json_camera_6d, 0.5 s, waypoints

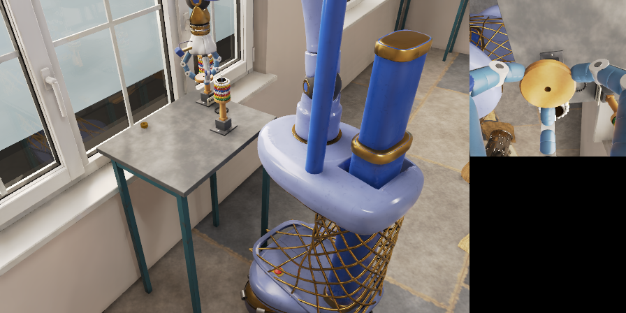R -99 -253 1291, 3 81 58, -29 -55 78, 53, tips 0 -35 139, 30 18 138, -30 17 138. Base. Camera 1609, -2 -80 -60
{"arm": {"position": [-0.099, -0.253, 1.291], "rotation": [-0.957, 0.188, -0.219, -0.288, -0.551, 0.784], "gripper": 0.053, "thumb": [0.000, -0.035, 0.139], "index": [0.030, 0.018, 0.138], "middle": [-0.030, 0.017, 0.138]}, "base": [0.000, 0.000, 0.000]}

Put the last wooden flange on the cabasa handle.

{"arm": {"position": [-0.073, -0.285, 1.312], "rotation": [-0.944, 0.217, -0.247, -0.327, -0.537, 0.778], "gripper": 0.038, "thumb": [0.000, -0.026, 0.136], "index": [0.021, 0.012, 0.135], "middle": [-0.020, 0.011, 0.134]}, "base": [0.000, 0.000, 0.000]}
